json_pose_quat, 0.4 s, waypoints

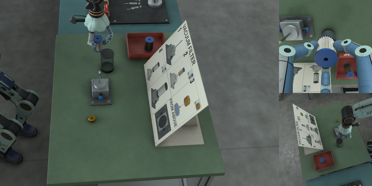R 534 74 178, 0 1 -100, 17 99 1, 33, tips 0 -24 146, 22 13 146, -21 13 146. Camera 925 -907 1201, -12 60 -79, 96 28 6
{"arm": {"position": [0.534, 0.074, 0.178], "rotation": [0.001, -0.083, -0.997, -0.005], "gripper": 0.033, "thumb": [0.000, -0.024, 0.146], "index": [0.022, 0.013, 0.146], "middle": [-0.021, 0.013, 0.146]}}

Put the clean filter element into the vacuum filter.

{"arm": {"position": [0.580, -0.032, 0.190], "rotation": [0.000, 0.151, -0.989, -0.003], "gripper": 0.018, "thumb": [0.000, -0.008, 0.139], "index": [0.003, 0.002, 0.136], "middle": [-0.001, 0.001, 0.136]}}
